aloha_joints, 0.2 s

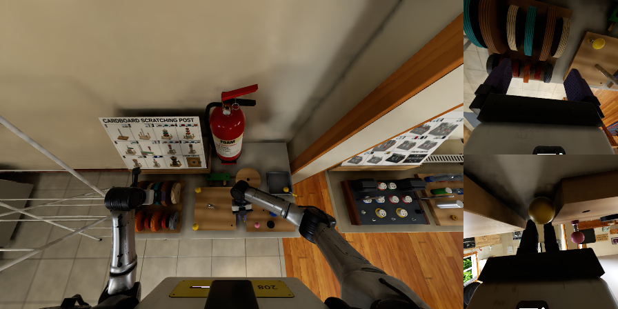R joints 21 15 -74 78 60 -96 54, 205 -54 8, -67 -8 -74, 11 -99 1, 14. L joints -19 16 12 131 20 -105 2, 287 347 189, 14 1 -99, 1 -100 0, 94. Torso joints 498. Base. Head 0 69. Camera 216 0 873, 36 0 -93, 0 -100 0
[-0.330, 0.274, 0.215, 2.281, 0.345, -1.838, 0.033, 1.00, 0.360, 0.266, -1.286, 1.365, 1.054, -1.684, 0.939, 0.15, 0.498, 0.000, 0.000, 0.000, 0.001, 1.201]

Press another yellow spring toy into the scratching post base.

[-0.330, 0.274, 0.216, 2.281, 0.345, -1.838, 0.033, 1.00, 0.361, 0.258, -1.285, 1.351, 1.059, -1.686, 0.933, 0.15, 0.498, 0.000, 0.000, 0.000, 0.002, 1.201]
